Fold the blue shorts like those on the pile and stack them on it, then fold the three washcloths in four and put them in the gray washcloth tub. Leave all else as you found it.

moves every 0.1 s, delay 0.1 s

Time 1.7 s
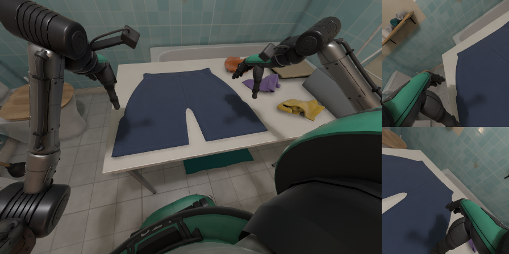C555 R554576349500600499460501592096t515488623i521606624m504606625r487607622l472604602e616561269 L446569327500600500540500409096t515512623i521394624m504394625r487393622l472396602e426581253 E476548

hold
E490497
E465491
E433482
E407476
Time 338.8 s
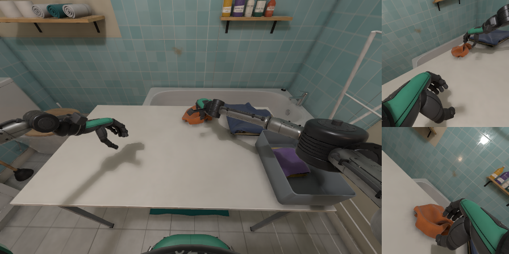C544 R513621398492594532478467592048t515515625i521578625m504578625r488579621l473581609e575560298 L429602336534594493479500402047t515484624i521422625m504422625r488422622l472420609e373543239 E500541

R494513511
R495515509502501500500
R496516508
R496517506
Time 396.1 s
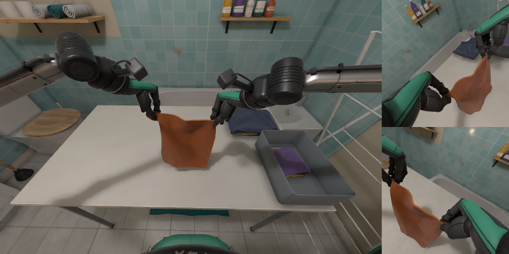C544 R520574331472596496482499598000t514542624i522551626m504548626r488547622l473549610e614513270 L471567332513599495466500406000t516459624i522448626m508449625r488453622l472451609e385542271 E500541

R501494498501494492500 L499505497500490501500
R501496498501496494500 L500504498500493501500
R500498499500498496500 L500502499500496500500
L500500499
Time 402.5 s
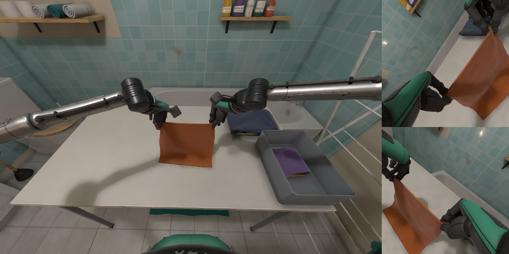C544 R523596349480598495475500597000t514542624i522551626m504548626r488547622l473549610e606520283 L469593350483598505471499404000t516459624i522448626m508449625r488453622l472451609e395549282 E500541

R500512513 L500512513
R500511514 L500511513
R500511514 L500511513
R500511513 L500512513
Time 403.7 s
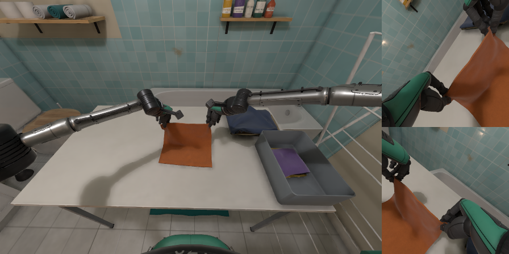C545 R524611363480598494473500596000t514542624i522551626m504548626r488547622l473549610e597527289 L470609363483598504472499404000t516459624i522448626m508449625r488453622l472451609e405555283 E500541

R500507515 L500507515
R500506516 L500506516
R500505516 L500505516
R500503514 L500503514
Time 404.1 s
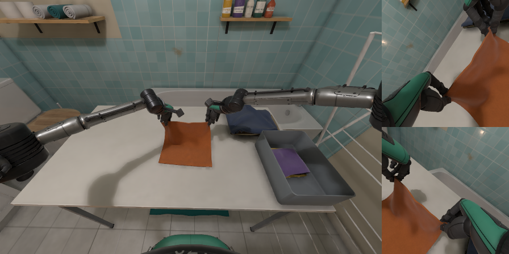C545 R524615371480598494473500596000t514542624i522551626m504548626r488547622l473549610e592531293 L469613371483598504472499404000t516459624i522448626m508449625r488453622l472451609e410557286 E500541

R500501510 L500501510
R500500506 L500500505
Re498498501
R500499500500500501500 Le499498501
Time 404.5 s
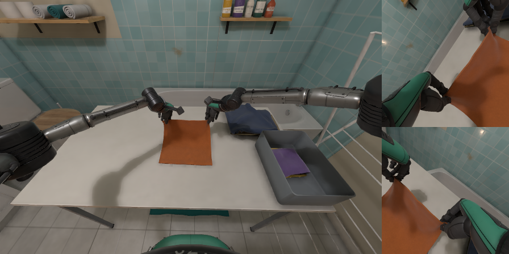C545 R524615373480598495473500596000t514542624i522551626m504548626r488547622l473549610e590532294 L469613373483598504472500404000t516459624i522448626m508449625r488453622l472451610e412557287 E500541

R500499499
hold
hold
hold
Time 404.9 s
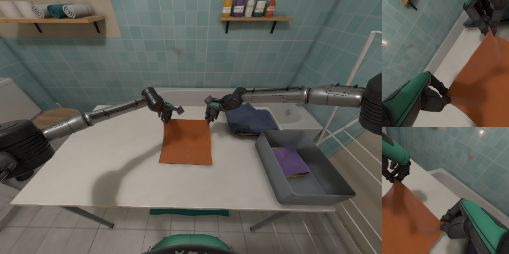C544 R523615377480598495474500597000t514542624i522551626m504548626r488547622l473549610e589532297 L469613377483598505471500404000t516459624i522448626m508449625r488453622l472451609e410556291 E500541

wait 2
R500502496 L500501497
R499504492 L500503493
R498506487 L499505488
R498507484500500499500 L498506485
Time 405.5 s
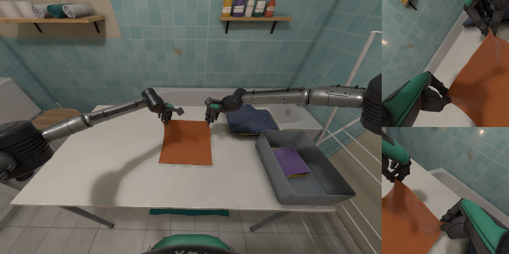C544 R523616375480598495474500597000t514542624i522551626m504548626r488547622l473549610e589532296 L469614376483598505471500404000t516459624i522448626m508449625r488453622l472451609e409556291 E500541

R499508482501500499500 L498507483501500500500
R499507481 L500506482
R499505480502500500500 L500505481502500500500
R500504479503500500500 L500504481503500500500
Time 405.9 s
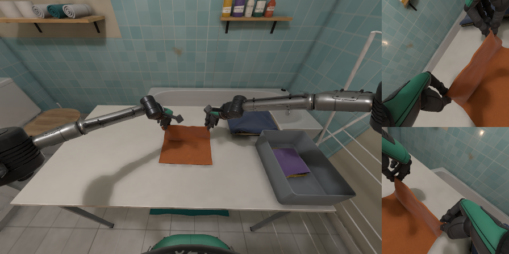C544 R522619368480598496474499597000t514542624i522551626m504548626r488547622l473549610e593532294 L468616369483598506471501404000t516459624i522448626m508449625r488453622l472451609e405558288 E500541

R500503479503500500500e513504492 L500504480503500500500
R500504479503500500500e512504492 L500503480503500500500
R500504480503500500500e513507491 L500504480502500500500
R501505481503500500500 L499505482502500500500
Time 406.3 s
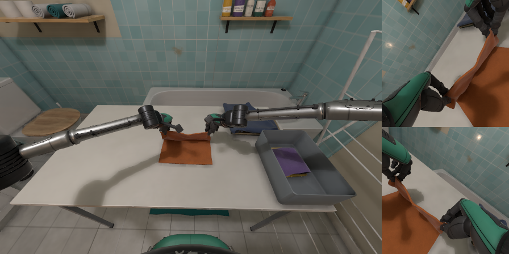C544 R522621358480598501474494597000t514542624i522551626m504548626r488547622l473549610e600534290 L468618360484598511471506405000t516459624i522448626m508449625r488453622l472451609e399560282 E500541

R500508482503500500500 L500508483503500500500e493501492
R500510483503500500500 L500510483503500500500
R500511484503500500500 L500511484503500500500
R500514483503500500500 L500514484503500500500
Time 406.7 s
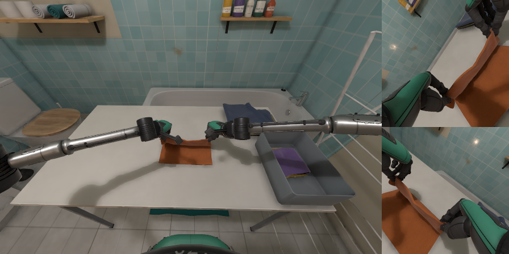C544 R523624351480598505475490596000t514542624i522551626m504548626r488547622l473549610e603539287 L468621354484598515471509405000t516459624i522448626m508449625r488453622l472451610e397561279 E500541

R500514485503500500500 L500514485503500500500
R500514486 L500515485502500500500
R500515485502500500500 L500515486502500500500
R500516486503500500500 L500515486503500500500
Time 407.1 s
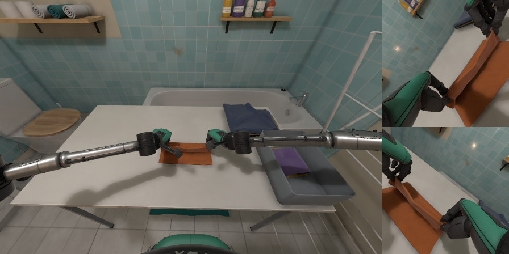C544 R522630345480598508474487596000t514542624i522551626m504548626r488547622l473549610e605545284 L468627347484597519471513405000t516459624i522448626m508449625r488453622l472451609e395564276 E500541

R500516488503500500500 L500516488
R500516491 L500516491502500500500
R500515494501500501500 L500514495
R500511498 L500511497
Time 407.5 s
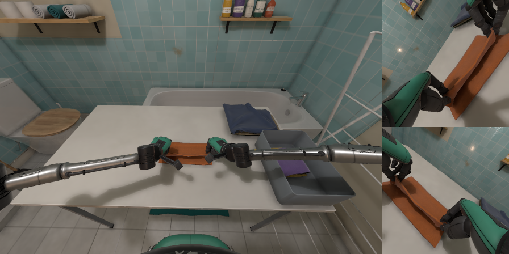C544 R523637340481597511474484595000t514542624i522551626m504548626r488547622l473549610e606551282 L468634343484596522471516406000t516459624i522448626m508449625r488453622l472451609e395568273 E500541

R500506499 L500506499
hold
R500500500
hold
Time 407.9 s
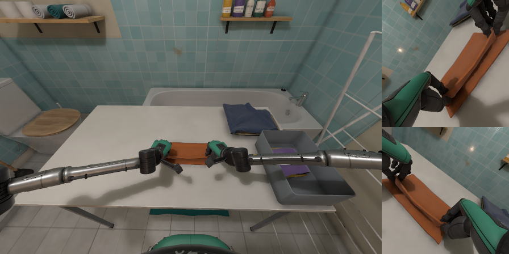C544 R522640339480597512475483595000t514542624i522551626m504548626r488547622l473549610e606554281 L468637342484596522471517406000t516459624i522448626m508449625r488453622l472451609e395569272 E500541

Rt507541475i496474487 Lt506458474l500499500
R500499499t505527486i498486493m501496496r499507501l498506501 L500500499t503472485i498516493m496504497r499493501l498494501
R501499497t502498498i499508499m500515499r499521502l497520501 L499500497t500501497i499491500m496487500r499483501l498482502
R502499495t501476501i499524500m500526500r499531501l499528500 L498499495t499522500i500478500m498480501r499474501l499475500
R502498494t501471501i499523500m500523500r500520499l501523499e503496499 L498498494t499527500i497474499m499476500r500477499l502477499
R501498493i499520499m500517500r501508498 L498498494t500525501i498480498r501486499l502486498e496496499
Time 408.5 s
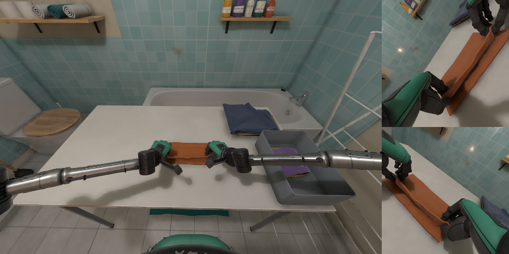C544 R523640338480597512475483595008t515538623i522560626m504562625r486566624l470567611e607554281 L468637341484596522471517406008t515462623i522440626m505437625r487437623l470435611e395569272 E500541

R501498494t500491499i499508499m500507499r501504498l501505499 L498498494t500510500i499492499m499493500r501494499l502493499
R502499494t500499500i499502500m500503500 L498498495t500502500i500499500
R501499496r500503500 L499499495
Ri500499500
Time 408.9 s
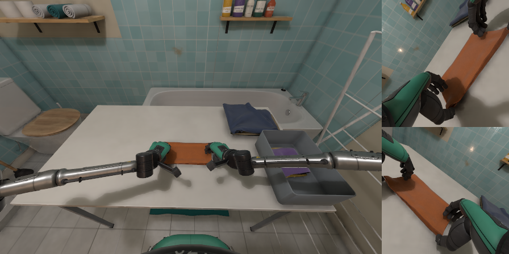C544 R523639335480597512474483595048t515515624i521579625m504578625r487577621l472580609e608552280 L467636338484596522471517406049t515485624i521421625m504422625r487422622l473420609e393568271 E500541

hold
R500500500
hold
R500499499 L500499500
R501495498 L499495499
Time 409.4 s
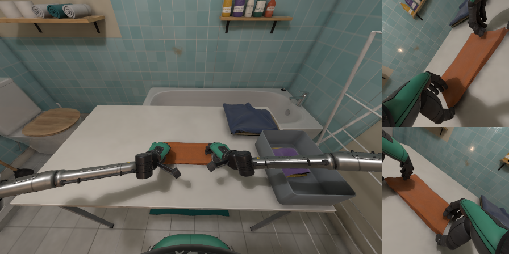C544 R523639335480597512474483595047t515516625i521577625m504578625r487578622l472580609e608552280 L467636338484596522471517406047t515485624i521422625m504422626r488422622l473420609e393568271 E500541

R501490498 L499490498
R501485497 L499484497
R501480496 L499480497
R501478495 L499478497
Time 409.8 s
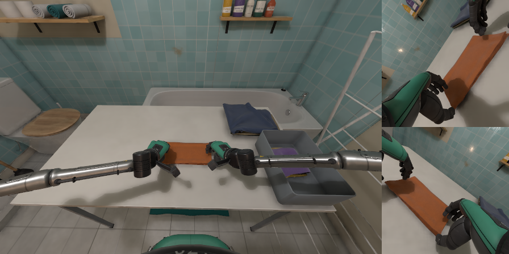C544 R524634334480597512475483595047t515516625i521577625m504578625r487578622l472580609e610551279 L467631337484596522471517406047t515485624i521422625m504422626r488422622l473420609e392566270 E500541

R501479495 L499479497
R500484496 L499483497
R500488498500499499500 L499487498
R500494499 L499493499
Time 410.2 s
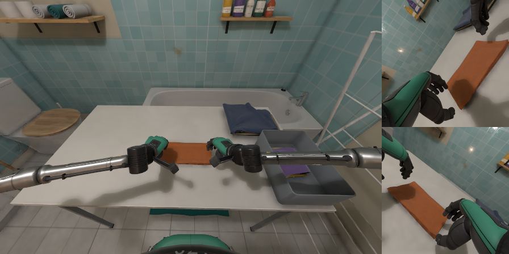C544 R524626332480597512474483595047t515516625i521577625m504578625r487578622l472580609e612547276 L466623335484596522471517406047t515485624i521422625m504422626r488422622l473420609e389563269 E500541

hold
hold
R497498502499497499500t500498500i500503500m500502500r500503500l501503500e497494505 L494497500498500498500
R493497505498493498500e494489510 L487493500496499496500
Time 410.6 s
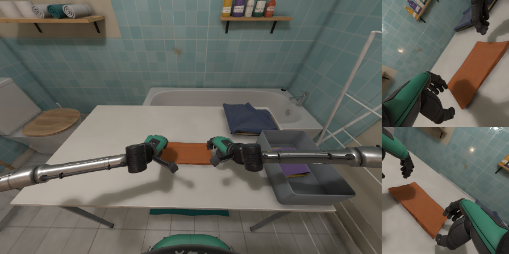C544 R524625332481597512473483595047t515516625i521578625m504578625r487578622l472580609e613546276 L466622335484596522471517406047t515485624i521422625m504422626r488422622l473420609e389563269 E500541

R488496508497488497500r500502500 L479490500495499494500
R486496510496485496500 L473488500493500493500
R484496511496484496500 L472487500492500492500
R484497510496484495500 L473487500492499492500
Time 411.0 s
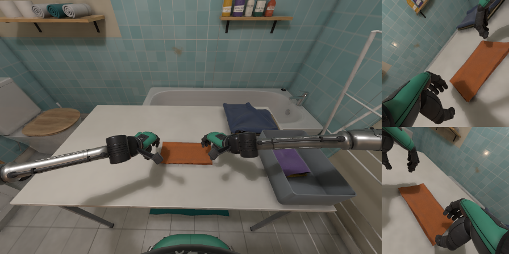C544 R518623336484599502453490588051t515514625i521580625m504580625r487581622l473583609e607538284 L455617335494599512473510404047t515485624i521422625m504422626r488422622l473420609e381554260 E500541

R485498510496484495500 L475488501492499492500
R485498510496483496500e473477520 L477488502492500492500
R485498509497483496500e472479517 L480490501492500492500e492483487
R485499508498484497500e471480516 L482490501494499493500e495487489
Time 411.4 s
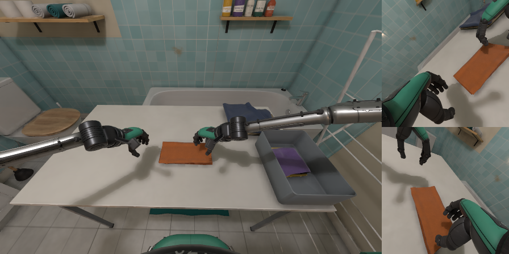C544 R513623339490599495435497576051t515514625i521580625m504580625r487581622l473583609e598530291 L447612334504600502474503404047t515485624i521422625m504422626r488422622l473420609e377548254 E500541

R485499508500484498500e475489513 L485491502496498494500
R485501508501483498500e485506509 L486494501497499495500
R484502508502483499500e493520506 L488493501499499495500
R483502508503483499500e494525505 L489492501499498495500
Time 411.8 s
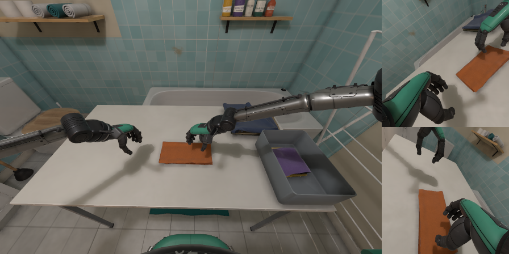C544 R506623344495600494417500555051t515514625i521580625m504580625r487581622l473583609e588529297 L440608335514599497476500403047t515485624i521422625m504422626r488422622l473420609e375543249 E500541

R484504507503482499500e494527504 L490494501499498495500
R485505506502482499500e491526504 L490494502499499496500
R486506506502483500500 L490494502499499496500
R487505506503483500500 L489494502499499495500
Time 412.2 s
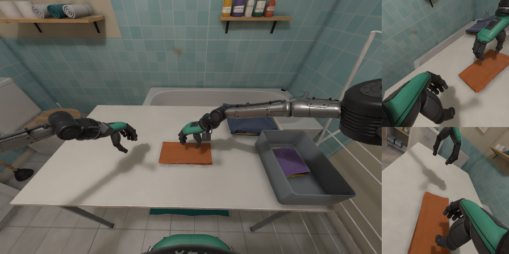C544 R500625347498600496406500535051t515514625i521580625m504580625r487581622l473583609e585538298 L437606335520598495477500403047t515485624i521422625m504422626r488422622l473420609e374542246 E500541

R491508504503483499500 L488495501498499495500
R493510503503483499500 L488493500499499495500
R495518503502487500500 L486492500499499495500
R496526502501491501500 L486493500499499494500
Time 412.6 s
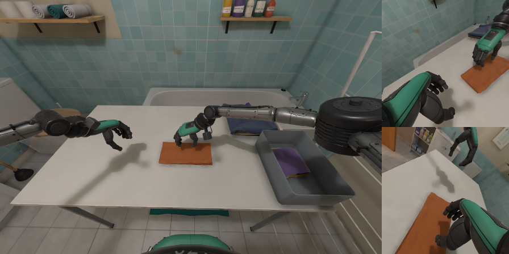C544 R496629349500600499401500511051t515514625i521580625m504580625r487581622l473583609e579547300 L432604336527596494479500402047t515485624i521422625m504422626r488422622l473420609e373540243 E500541

R498527501501494501500 L488494501499499495500
R499522500500496500500 L491496500499500497500
R500512500500498500500 L495497500
hold
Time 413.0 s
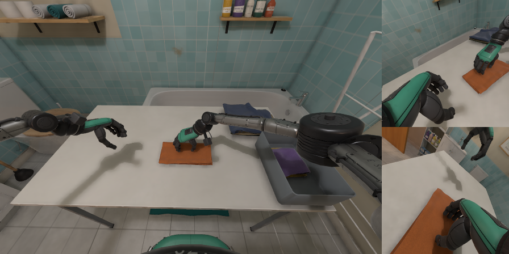C544 R495640349499600499400499502051t515514625i521580625m504580625r487581622l473583609e574556299 L427602336533594493479500402047t515485624i521422625m504422626r488422622l473420609e373539240 E500541

hold
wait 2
R500500500
R500502500
R500503500
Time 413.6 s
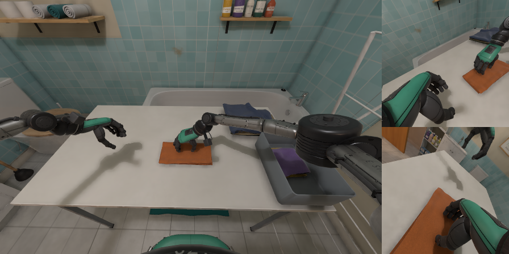C544 R495640349499600499400499502051t515514625i521580625m504580625r487581622l473583609e574557299 L427602336533594493479500402047t515485624i521422625m504422626r488422622l473420609e373539240 E500541

R500504500
R500504500
R500504500
R500504500t499499500
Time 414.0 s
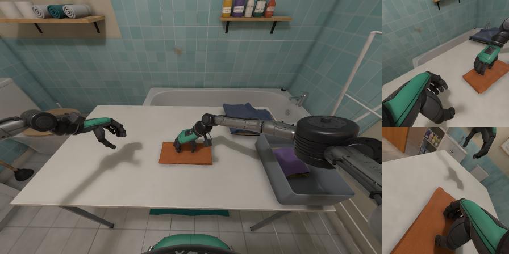C544 R495641349499600500400499502051t515514625i521580625m504580625r487581622l473583609e573558299 L427602336533594493479500402047t515485624i521422625m504422626r488422622l473420609e373539240 E500541

Rm500501500
R501504500
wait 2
Rt499502500i500497500m500498500r500497500l500498500
Rt499505500i500495500m500495500r500495500l500495500
Rr500495500
Ri500495500m500495500r500495500l500496500
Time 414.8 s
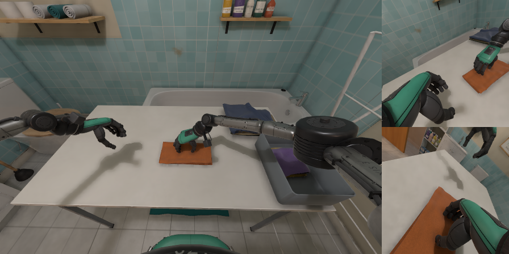C544 R495642349499600500400499502049t515514625i521578625m504578625r487578622l473581609e573559299 L427602336533594493479500402047t515485624i521422625m504422626r488422622l473420609e373539240 E500541

R501504499t500505500i500495500m500496500r500495500l500496500
Rm500496500r500495500l500495500
Rt500505500i500495500m500496500r500495500l500496500
Rt500505500i500495500m500496501r500495500l500495500
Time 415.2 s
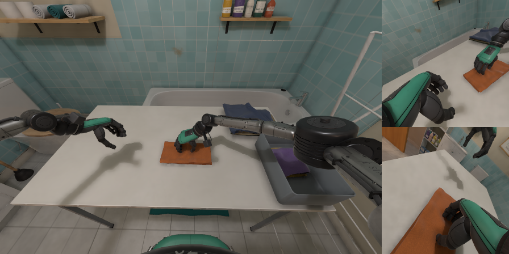C544 R495642349499600500400499502041t515517625i521573625m504572625r487572622l473574609e573558299 L427602336533594493479500402047t515485624i521422625m504422626r488422622l473420609e373539240 E500541

Rt500506500i500495500m500496501r500494500l500495500
Rt500506500i500495500m500496500r500494500l500495500
Rt500507500i500495500m500495500r500494500l500495500
Rt500507500i500495500m500495500r500494500l500495500
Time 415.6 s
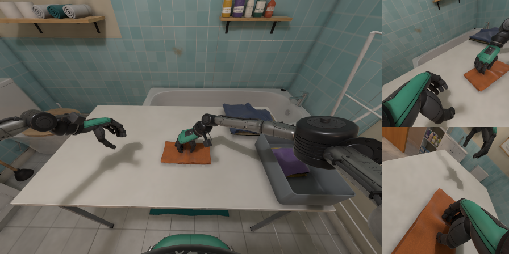C544 R495642349499600500400499502033t515520625i521568625m504568625r487565622l473569609e573558299 L427602336533594493479500402047t515485624i521422625m504422626r488422622l473420609e373539240 E500541

Rt500507499i500495500m500495500r500494500l500495500
Rt500508499i500494500m500495500r500494500l500495500
Rt501507500i500494500m500495500r500494500l500495500
Ri500494500m500495500r500494500l500495500
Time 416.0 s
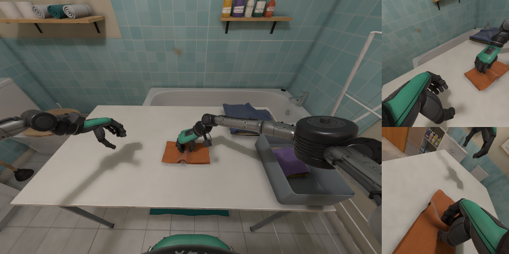C544 R495642349499600500400499502021t514526624i521562626m504562625r487558622l472563609e573558299 L427602336533594493479500402047t515485624i521422625m504422626r488422622l473420609e373539240 E500541

Rt501506500i500494500m500495500r500494500l500495500
Rt501508499i500493499m500495500r500494499l500495500
Rt501504499i500492499m500495500r500494499l500495500
Ri500492499m500494500l500494500
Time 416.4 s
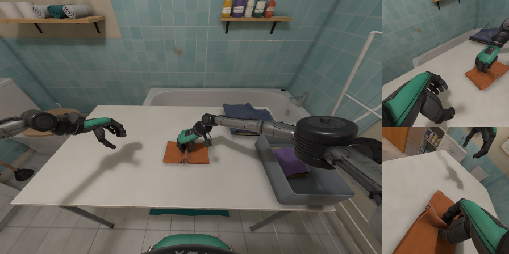C544 R495642349499600500400499502012t515530625i521557626m504557626r487551622l472556609e573558299 L427601336533594493479500402047t515485624i521422625m504422626r488422622l473420609e373539240 E500541

R500500500m500494500l500494500
R501502500i500498499m500494500
R501504499t500505499i500497499m500498499
R501504499t502521494i499488496m501495497
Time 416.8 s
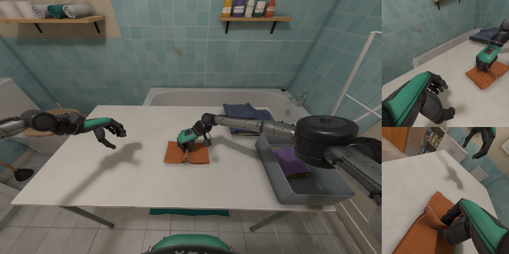C544 R495641349499600500400499502009t515528625i521552626m504551626r487547621l472549609e573558299 L427602336533594493479500402047t515485624i521422625m504422626r488422622l473420609e373539240 E500541

R502504499t504537485i498480491m501491494
Rt507548475i497474486m501487492
Ri497475487
hold
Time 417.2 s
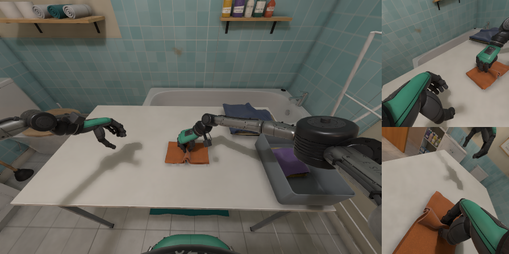C544 R495641349499600500400499502004t515531624i521550626m505551625r487547621l472549609e573558299 L427601336533594493479500402047t515485624i521422625m504422626r488422622l473420609e373539240 E500541

Ri497474486
Rt506545476m499487493
hold
hold
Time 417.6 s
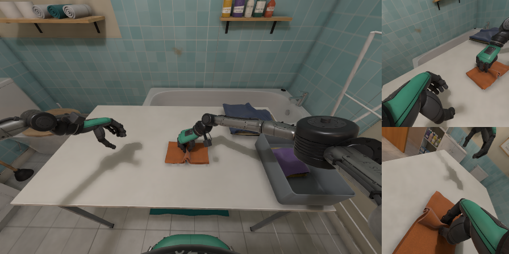C544 R495641349499600500400499502004t515532624i521551626m505551625r487547621l472549609e573558299 L427601336533594493479500402047t515485624i521422625m504422626r488422622l473420609e373539240 E500541

R500501499t507545476m500486493
R500498499
R500493499i496473485
R500488499
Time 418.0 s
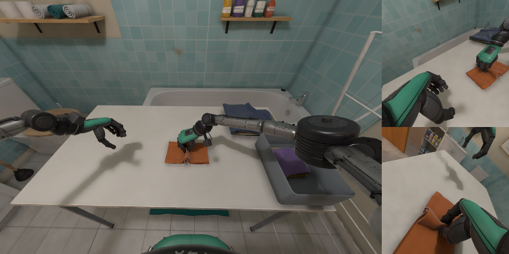C544 R495641349499600500400499502003t515532624i521551626m506550626r487547621l472549609e573558299 L427602336533594493479500402047t515485624i521422625m504422626r488422622l473420609e373539240 E500541

R500485500
R501485500
R501485500
R500485500
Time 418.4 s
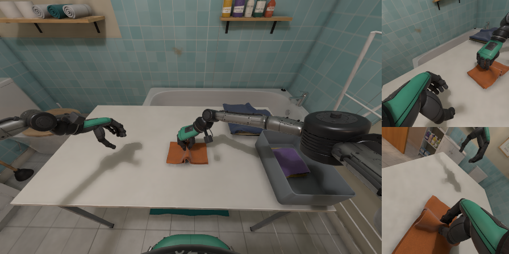C544 R495635349499600500400499502003t515533624i522551626m506551626r487547621l472549609e576555299 L427601336533594493479500402047t515485624i521422625m504422626r488422622l473420609e373539240 E500541

R500488500
R500492499
R500495500e500494501
hold
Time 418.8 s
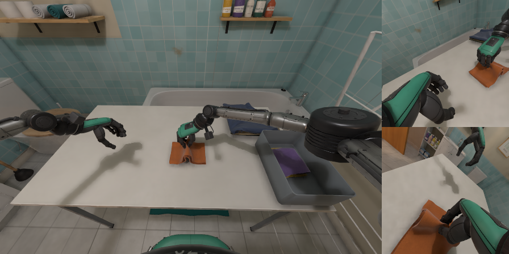C544 R495630349499600499400499502003t515533624i522551626m506551626r487547621l472549609e577552299 L427601336533594493479500402047t515485624i521422625m504422626r488422622l473420609e373539240 E500541

hold
hold
hold
R500491499
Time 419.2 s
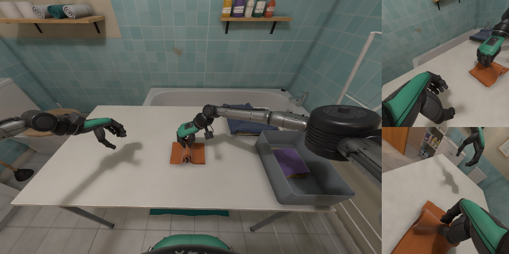C545 R496630345499600499400499502003t515533624i522551626m506551626r487547621l472549609e578552296 L428602332533594493480500402047t515485624i521422625m504422626r488422622l473420609e375539235 E500541

R500482499
R501472500501501499500
R501466499
R502463499500501499500e508477501
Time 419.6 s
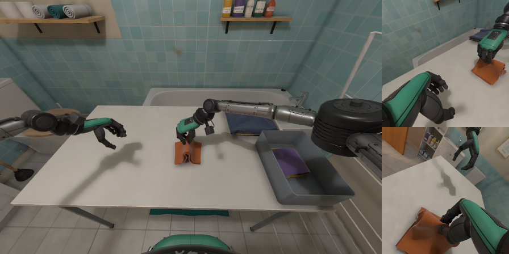C545 R496621345499600500400499502003t515533624i522551626m506551626r487547621l472549609e580548296 L428602332533594493480500402047t515485624i521422625m504422626r488422622l473420609e375539235 E500541

R501464499e507477500
R502465499500502499500
R503466498500504499500
R508467497500507500500
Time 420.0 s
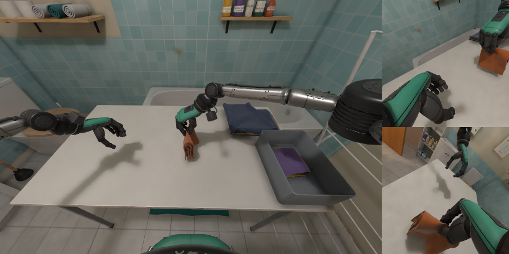C544 R496604348500600501400500507003t515533624i522551626m506551626r487547621l472549609e584536299 L427601336533594493479500402047t515485624i521422625m504422626r488422622l473420609e373539240 E500541

R513468496500510500500
R519468494499512500500e521476488
R523469493499512500500e523476485
R526472492500512500500e525479482
